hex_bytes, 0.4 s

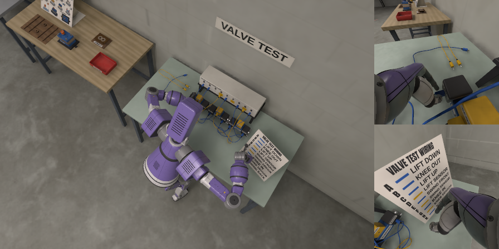R 459 1956 652, -11 78 61, 81 43 -40, 14, tips 15 26 124, 15 68 125, 6 43 74, -10 40 66. L 69 2126 1169, 45 86 24, 80 -28 -52, 4, tips 14 -34 123, 15 -63 126, 7 -45 63, -10 -43 56. Base. Camera 2198, 2 91 41, 100 -2 0

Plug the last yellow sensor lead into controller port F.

800800800800800800DAF8008008008008008008008008008008008009AA60160564E5C8BD7DAC80885980E8017C98007F480285980081C85F800800800
